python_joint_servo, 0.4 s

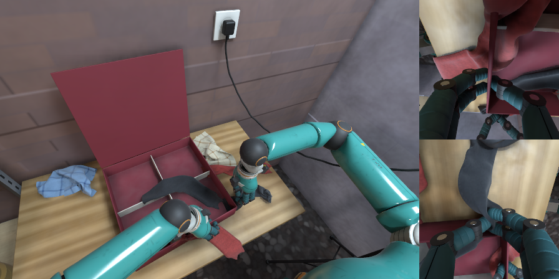R joints 119 41 -69 105 96 -96 -94, 437 7 806, -5 -1 -100, -100 -8 5, 0, tips 0 -5 141, 12 6 144, -12 6 144. L joints 113 91 -81 136 102 -51 -108, 399 133 788, 4 -47 -88, 100 8 0, 0, tips 0 7 144, 12 -7 146, -12 -7 146. Torso joints 298. Base. Camera 224 278 1447, 56 -34 -75, -43 -90 8
right.servo_j([2.082, 0.719, -1.204, 1.839, 1.673, -1.671, -1.633])
right.gripper.move(0.000)
right.move_thumb(0.000, -0.005, 0.141)
right.move_index(0.012, 0.006, 0.144)
right.move_middle(-0.012, 0.006, 0.144)
left.servo_j([1.965, 1.593, -1.412, 2.380, 1.779, -0.893, -1.892])
left.gripper.move(0.000)
left.move_thumb(0.000, 0.007, 0.144)
left.move_index(0.012, -0.007, 0.146)
left.move_middle(-0.012, -0.007, 0.146)
torso.move(0.298)
base.move(0.000, 0.000, 0.000)

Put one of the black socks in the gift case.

right.servo_j([2.104, 0.726, -1.182, 1.852, 1.703, -1.691, -1.618])
right.move_thumb(0.000, 0.018, 0.127)
right.move_index(0.012, -0.013, 0.134)
right.move_middle(-0.012, -0.014, 0.133)
left.servo_j([1.962, 1.592, -1.415, 2.380, 1.771, -0.891, -1.888])
left.move_thumb(0.000, -0.022, 0.125)
left.move_index(0.012, 0.018, 0.132)
left.move_middle(-0.012, 0.021, 0.131)
